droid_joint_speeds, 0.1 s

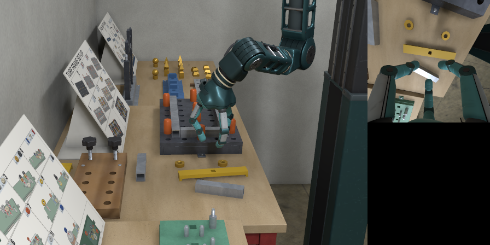R joints -48 -14 121 -36 -87 -123, 292 136 84, 1 -3 -100, -97 24 -1, 47, tips 0 -32 153, 27 16 152, -27 16 152. Torso joints 837. Base. Camera 425 1305 599, -4 -93 -37, -100 4 1

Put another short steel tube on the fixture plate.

[-0.38, 0.22, -0.38, 0.29, 0.49, -0.55, 0.68, 0.000, 0.000, 0.000, 0.000, 0.000, 0.000, 0.000, 0.000, 0.000, 0.000, 0.000, 0.000, 0.00]
